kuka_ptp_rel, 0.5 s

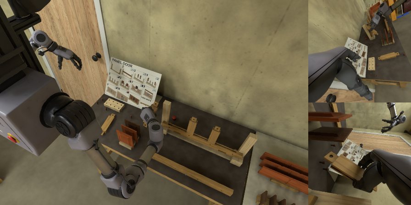R joints -12 29 89 -73 40 28, 484 -279 198, 87 4 -50, 5 98 18, 37, tips 14 21 124, 23 73 125, 5 73 125, -12 43 56, -28 40 51. L joints 22 41 107 -107 96 143, 440 260 374, 0 1 -100, -50 87 1, 96, tips 15 12 123, 26 -105 124, 5 -106 125, -16 -106 122, -40 -102 103. Torso joints 730. Base. Camera -197 -614 1141, 60 28 -74, 45 -89 2

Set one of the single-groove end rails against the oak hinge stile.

R: PTP_REL {A1 -1.84, A2 5.58, A3 -3.85, A4 15.97, A5 0.62, A6 -12.78}
R: GRIP(22.2)
SET_base({forward 0.0, left -0.7, turn_left 0.00})
